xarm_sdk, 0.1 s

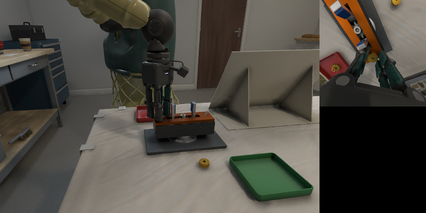R 667 -290 107, 0 0 -100, 38 -92 0, 28. Base. Camera 1126 -552 334, -80 47 -37, 51 86 -1
arm.set_servo_cartesian([667.0, -289.8, 106.7, 179.9, 0.0, 22.4])
arm.set_gripper_position(211)
base.move(0.0, 0.0, 0.0)

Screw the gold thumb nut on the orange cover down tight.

arm.set_servo_cartesian([666.7, -290.8, 106.7, 179.9, 0.0, 33.0])
base.move(0.2, 0.0, 0.0)
